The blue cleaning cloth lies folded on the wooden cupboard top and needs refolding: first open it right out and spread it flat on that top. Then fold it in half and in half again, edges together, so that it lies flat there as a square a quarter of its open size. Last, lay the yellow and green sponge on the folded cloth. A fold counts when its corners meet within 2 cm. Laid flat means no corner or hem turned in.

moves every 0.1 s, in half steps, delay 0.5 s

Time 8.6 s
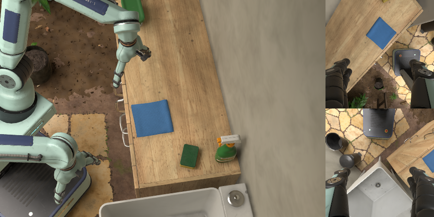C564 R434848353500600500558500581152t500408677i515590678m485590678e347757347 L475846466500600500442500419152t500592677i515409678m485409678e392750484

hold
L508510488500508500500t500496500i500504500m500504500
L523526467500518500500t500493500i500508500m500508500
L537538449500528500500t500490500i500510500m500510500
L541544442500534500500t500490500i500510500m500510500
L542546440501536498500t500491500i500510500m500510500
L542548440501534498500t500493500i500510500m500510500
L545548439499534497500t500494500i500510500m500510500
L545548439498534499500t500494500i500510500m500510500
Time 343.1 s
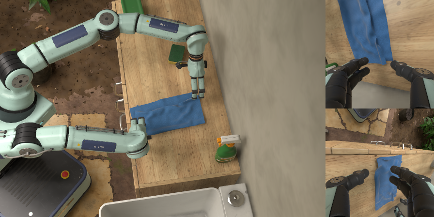C564 R485899418502587550482451586058t500458677i515540678m485540678e396821378 L543905472505596471488529595063t500543676i515458678m485458678e452834504

hold
hold
hold
hold
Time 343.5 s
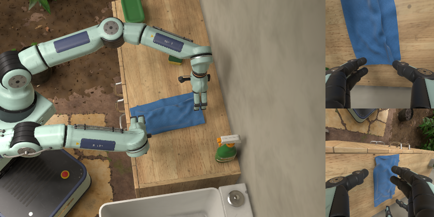C564 R485897418502587550482451586059t500458677i515540678m485540678e396820378 L544904461501600493485507599067t500546676i515456678m485456678e459829488

hold
L503504497496504499500t500502500i500498500m500498500
L506508494494506500500t500505500i500495500m500495500
L509510492492508500500t500509500i500491500m500492500
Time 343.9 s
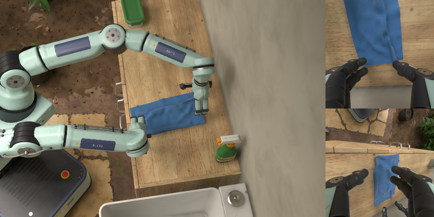C564 R485897418502587550482451586059t500458677i515540678m485540678e396820378 L545903459500600498484502599067t500546676i515456678m485456678e459829486

L509508490492508500500t500510500i500489500m500490500
L507510492490508499500t500511500i500489500m500489500
L507510492490508499500t500511500i500489500m500488500
L508512496492506498500t500511500i500489500m500488500
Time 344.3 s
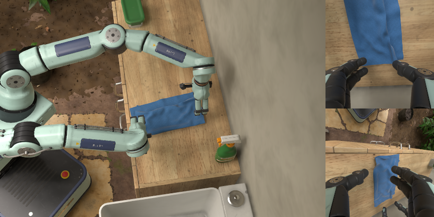C564 R485897418502587550482451586059t500458677i515540678m485540678e396820378 L545904459501600497486503599069t500547676i515455678m485455678e460830486

L506512495492506498500t500511500i500489500m500488500
L503514497t500508500i500492500
L503514497
L501514496i500498500
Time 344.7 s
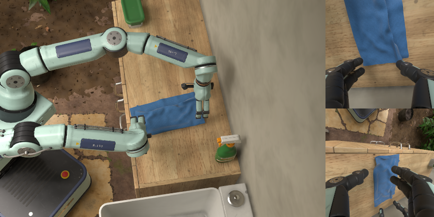C564 R485897418502587550482451586059t500458677i515540678m485540678e396820378 L547906456500599490491510599093t500559677i515442678m485443678e460833484

L501514498
L500514500
L500514500
L500516500
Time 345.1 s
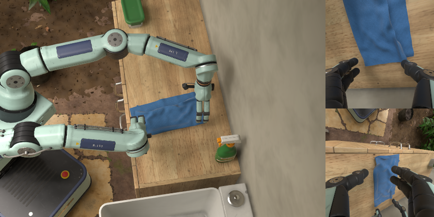C564 R485897418502587550482451586059t500458677i515540678m485540678e396820378 L548909456501599486495514599118t500571677i515430678m485430679e461835484

L500514500
L500508500
L499506502
L498506508
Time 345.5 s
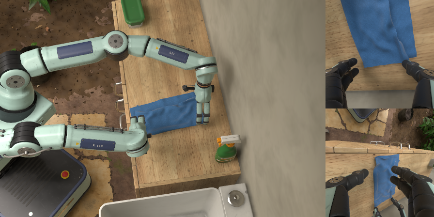C564 R485897418502587550482451586059t500458677i515540678m485540678e396820378 L548912455501599486495514599120t500572677i515429678m485429678e461837484

L496506513497500501500t500501500
L495504517
L494504519
L495506517t500502500
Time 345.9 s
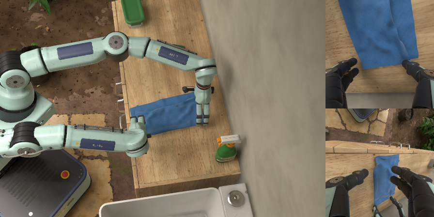C564 R484897418502587550482451586059t500458677i515540678m485540678e396820378 L548913455501599486495514599120t500572677i515429678m485429678e461838483

L495506517
L495504517t500502500
L495504517t500503500e494510519
L496504511
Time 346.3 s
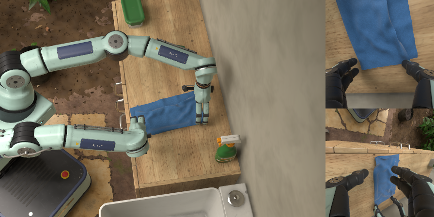C564 R485897418502587550482451585059t500458677i515540678m485540678e396820378 L548913458501599487495513599119t500571677i515429678m485429678e460837486

hold
hold
R500500500
L499506502
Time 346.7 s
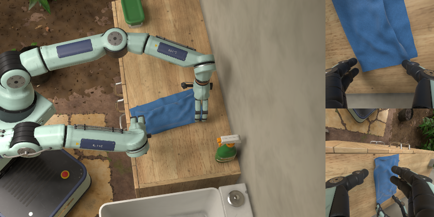C564 R484897418502587550482451585059t500458677i515540678m485540678e396820378 L547913461501599487495513599120t500572677i515429678m485429678e459837489

L499502502500500500500
L499498502506500502500t500501500
L501496498506492502500t500496500i500503500m500502500
L500496494504478501500t500494500i500505500m500504500
L500498492504468501500i500505500
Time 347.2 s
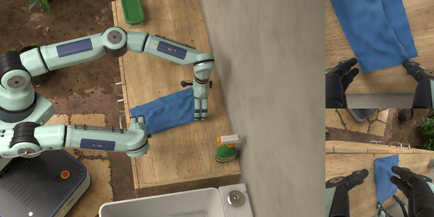C564 R484897418502587550482451586059t500458677i515540678m485540678e396820378 L546913462501599486495514599121t500573677i515429678m485429678e459838489

L502500492504464501500t500497500i500505500m500504500
L502502492500472500500t500498500m500504500
L499506496497486497500t500498500m500504500
L497510501494496498500t500497500
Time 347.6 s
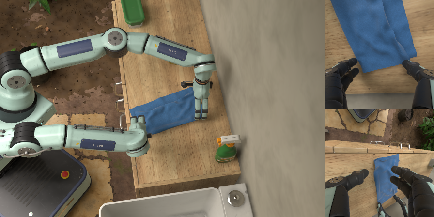C564 R485897418502587550482451586059t500458677i515540678m485540678e396820378 L546913462501600490488510599116t500570677i515432678m485431678e459837488

L500510500t500496500i500505500m500503500
L500512500500500500500t500499500i500501500m500501500
L498512499t500497500i500501500m500502500
L497512501500500500500t500495501i500503500m500504500
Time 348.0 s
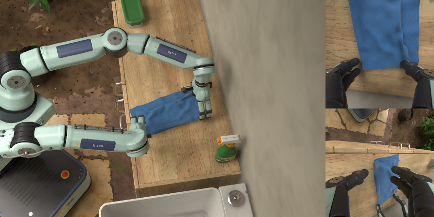C564 R485897418502587550482451586059t500458677i515540678m485540678e396820378 L547914460503600491469509595108t500567677i515436678m485436678e459837489

L499512504499500502500t500497501i500501500m500500499
L499512504501500503500t500490501i500507500m500506500
L497512503t500499500i500501500m500501500
L496512505500500500500t500497500i500504500m500504500
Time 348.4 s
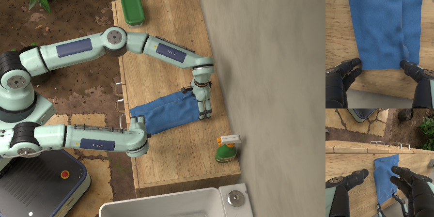C564 R484897418502587550482451586059t500458677i515540678m485540678e396820378 L547914461503600492468509594105t500566676i515439678m485438678e459837489

L496512505500500500500t500497500i500504500m500504500
L499512504501500503500t500497500i500505500m500505500
L499512504501500503500t500497500i500504500m500505500
L497510503501500503500t500497500
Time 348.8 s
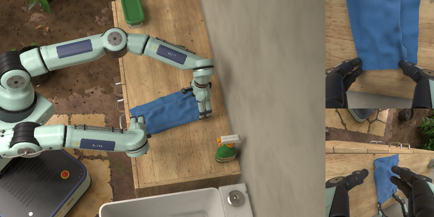C564 R484897418502587550482451586059t500458677i515540678m485540678e396820378 L546915462502600495468505595096t500561677i515443678m485442678e460836487

L497510501504502501500t500496501
Lt500488500i500509500m500509500
Lt500479498i500516499m500516499
L499510502499500502500t500481498i500516499m500515499
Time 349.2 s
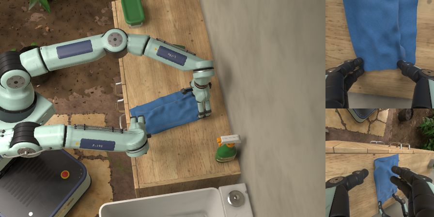C564 R484897418502587550482451586059t500458677i515540678m485540678e396820378 L546915463501600498468502595087t500557676i515447678m485447678e460836486

Li500513499m500511499
Li500509500m500507500
Lt500498501
hold
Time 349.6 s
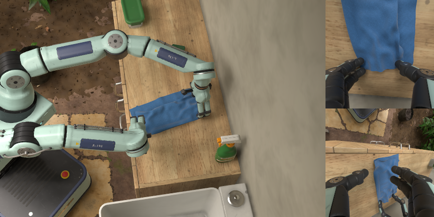C564 R484897418502587550482451585059t500458677i515540678m485540678e396820378 L546915463500600500469500595068t500546676i515454678m485455678e460836485

hold
Lt500501501i500501501m500501501
Li500500501
L498510499500500500500
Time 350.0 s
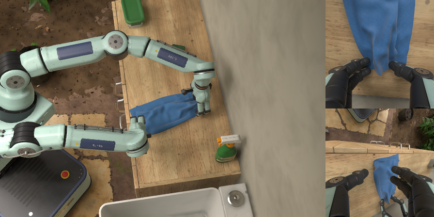C564 R484897418502587550482451586059t500458677i515540678m485540678e396820378 L546916463500600499468500595045t500535675i515467677m485466677e460836484

hold
L499510502
hold
Lt500501501m500499500
L496506505502504501500t500503501i500497500m500497500
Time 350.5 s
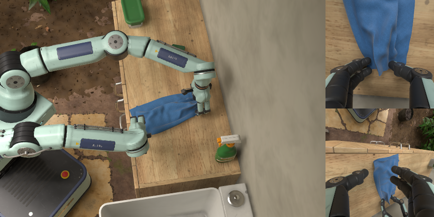C564 R484897418502587550482451585059t500458677i515540678m485540678e396820378 L546916463500600500468500595044t500535675i515468677m485468678e460836484

Lt500504501i500495501m500495501
L498506506t500507501i500492501m500492501
L499506504t500504501i500495501m500496501
Lt500507500i500492500m500493500
L499508502t500504500i500494500m500495500
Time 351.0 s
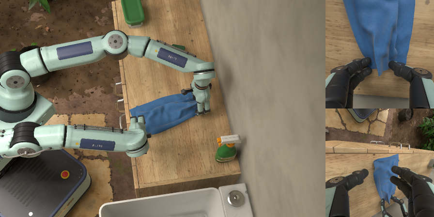C564 R484897418502587550482451586059t500458677i515540678m485540678e396820378 L546915463500600500469500595044t500535676i515468678m485467678e460836485

Lt500507500i500491500m500492500
L497506501t500504500i500494500m500495500
L497508501t500507500i500491500m500492500
Li500493501
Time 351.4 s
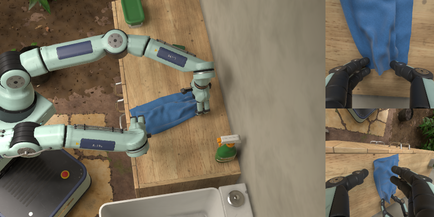C564 R484897418502587550482451586059t500458677i515540678m485540678e396820378 L546915464500600501470500595054t500539677i515463678m485463678e460836485

L499506502t500509501i500490501m500490501
L499508502i500493501
Lt500509500i500490500m500491500
L497508501m500493500
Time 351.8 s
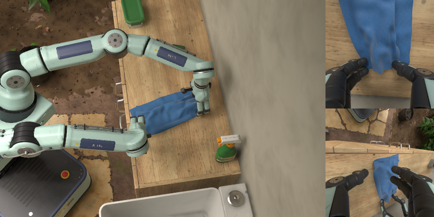C564 R484897418502587550482451586059t500458677i515540678m485540678e396820378 L546915464500600501470500595066t500545676i515456677m485457678e460836486

Lt500508499i500490500m500491499
L499508504t500507500i500491501m500491500
Lt500507500i500491500m500492500
Lt500507500i500491500m500493500
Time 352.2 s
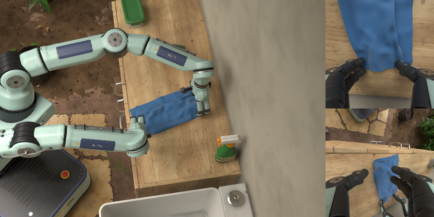C564 R484897418502587550482451586059t500458677i515540678m485540678e396820378 L545915465500600500470500595082t500553677i515449678m485448678e460836486

L497508501
hold
Lt500498500i500497500
L498500499t500490501i500505501m500506501
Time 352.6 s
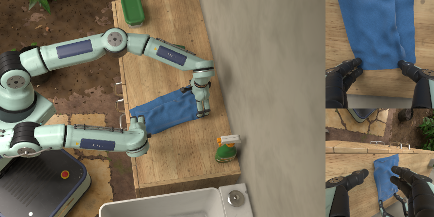C564 R484897418502587550482451586059t500458677i515540678m485540678e396820378 L545916465500600500470500595100t500562676i515440678m485439678e460836487

L498486499t500483500i500511501m500512501e497498503
L500468500t500478499i500517500m500517500
L500450500t500479498i500517499m500516500
L501442498t500512500i500494500m500495500
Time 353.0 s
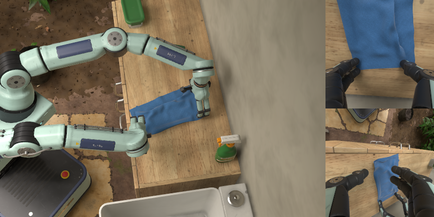C564 R484897418502587550482451586059t500458677i515540678m485540678e396820378 L545916465500600500470500595109t500566676i515436678m485434678e460836487

L498446499i500488500
L500462500
L500482500
hold
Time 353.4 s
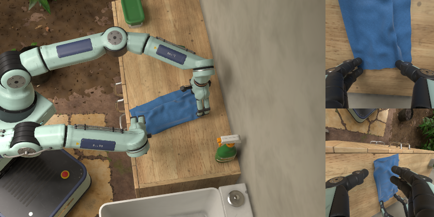C564 R485897418502587550482451586059t500458677i515540678m485540678e396820378 L545911466500600500470500595075t500546676i515449678m485448678e459833487

hold
hold
L494502505498486499500t500496500i500502500m500501500
L491504510498470499500t500493500i500505500m500504500
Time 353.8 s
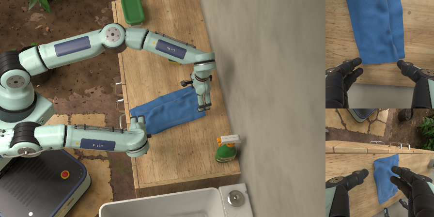C564 R485897418502587550482451586059t500458677i515540678m485540678e396820378 L545902465500600501470499595097t500561677i515441678m485441678e459828486

L487506515500464500500t500490500i500508500m500508500
L488506513500464500500t500491500i500510500m500510500e492504525
L488506511500464500500t500493500i500511500m500511500e492508525
L489506513500462500500i500505500m500505500
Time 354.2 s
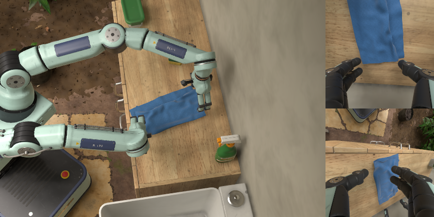C564 R485897418502587550482451585059t500458677i515540678m485540678e396820378 L545902466500600500467500594098t500561677i515440678m485440678e459828487

L489506513500462500500t500496500i500505500m500505500
L488506513498464499500
L488506513498464499500t500489499i500509499m500509499
L488506513500464500500t500499500i500501500m500502500
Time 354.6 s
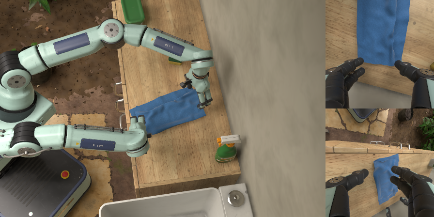C564 R485897418502587550482451585059t500458677i515540678m485540678e396820378 L542903468500600500443500582076t500550677i515451678m485450678e457828493

L488506511500464500500
L489506513500464500500e491508520
L489506513500464500500i500499500
L488506511500464500500
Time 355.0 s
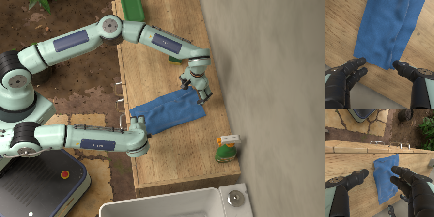C564 R485897418502587550482451586059t500458677i515540678m485540678e396820378 L540905471500600500423501563065t500544676i515457678m485456678e455828498

L488506513500464500500
L488504513498464499500
L489506513498464499500
L489506513500464500500e490506518
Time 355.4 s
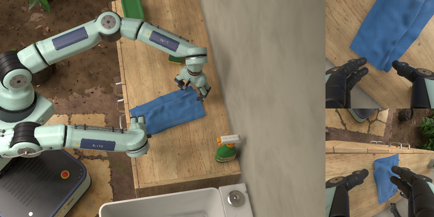C564 R485897418502587550482451586059t500458677i515540678m485540678e396820378 L538906474501600500409501540066t500545677i515456678m485457678e453829502

L488506511500464500500e490512520
L488506513500464500500
L489506513500464500500
L490508512500464500500
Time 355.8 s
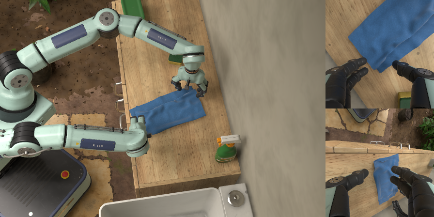C564 R485897418502587550482451586059t500458677i515540678m485540678e396820378 L535907477501600499401501515066t500545677i515456678m485457678e451829506

L489514509500468500500
L489522507500472500500
L494530506500484500500
L499532502
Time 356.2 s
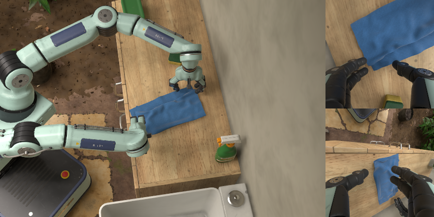C564 R485897418502587550482451586059t500458677i515540678m485540678e396820378 L533909480501600500401501488066t500545677i515456678m485457678e449831510

L500522500
Lt500502500i500498500m500498500
L500504500
L504504501t500502500
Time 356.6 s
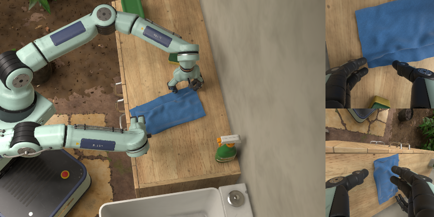C564 R485897418502587550482451586059t500458677i515540678m485540678e396820378 L531913481501600500405501469066t500545677i515456678m485457678e448833512

L504504501t500505500i500495500m500497499
L504504501t500503500i500496500m500498499
L504504501t500506500i500492500m500496500
L504504501t500504501i500495501m500498501
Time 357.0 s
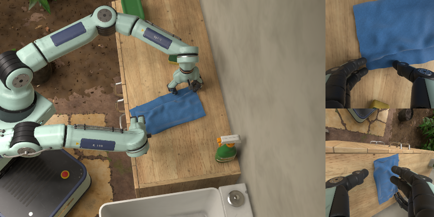C564 R484897418502587550482451586059t500458677i515540678m485540678e396820378 L531916481501600500405501469067t500546676i515456678m485455678e448834512

L504504501t500507500i500492500m500495500
L504504501t500505500i500496500m500498500
L504504501t500507500i500493500m500495500
L504504501t500506500
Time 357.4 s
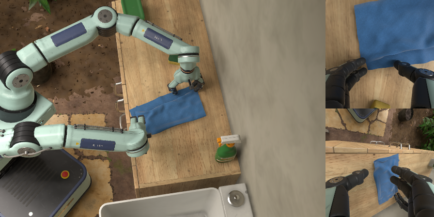C564 R485897418502587550482451586059t500458677i515540678m485540678e396820378 L532916482501600500405501469074t500550676i515452678m485453678e448834511

L502504501500502500500i500495500
L500500500
L498484499t500497500i500501500m500503500e497496503
L500464500t500490500i500507500m500506500e495486503
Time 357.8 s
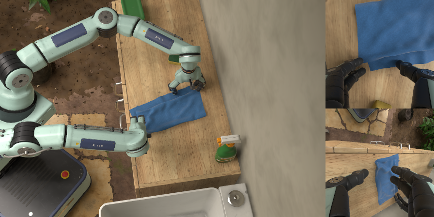C564 R485897418502587550482451586059t500458677i515540678m485540678e396820378 L533916482501600500405501469085t500555676i515446678m485449678e449835510

L500448500t500485500i500512500m500511500
L500444500t500500501i500501500m500497500
L501464498t500506500i500497500
Lt500507500
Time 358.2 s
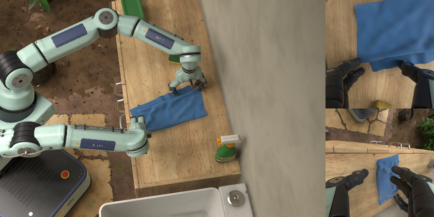C564 R485897418502587550482451586059t500458677i515540678m485540678e396820378 L534915482501600500405501469092t500559676i515442678m485447678e449834510

L500500500500500500500
hold
hold
hold
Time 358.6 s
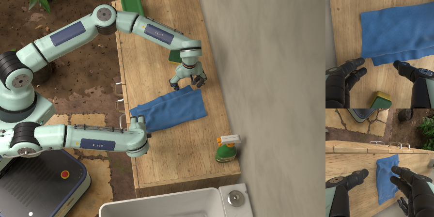C564 R484897418502587550482451585059t500458677i515540678m485540678e396820378 L534905482501600500405501470082t500553677i515448678m485449678e449829510

L504502499500514500500t500498500i500502500m500502500
L511504499500528500500t500495500i500505500m500505500
L513506498500534500500t500491500i500509500m500508500
L513508498500536500500t500490500i500511500m500510500
L513506498500536500500t500489500i500511500m500511500
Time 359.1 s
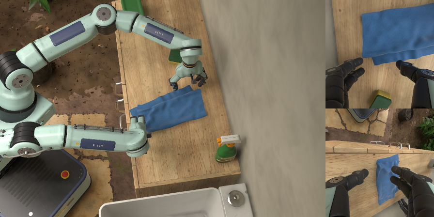C564 R485897418502587550482451586059t500458677i515540678m485540678e396820378 L534905482501600500405501470086t500555677i515446678m485446678e449829510

L513506500500534500500t500497500i500502500m500502500e508512488
L513506500501534498500t500487498i500509499m500510499
L515506500501534498500t500498500i500502500m500503500
L513506498500534500500t500497500i500503500m500503500
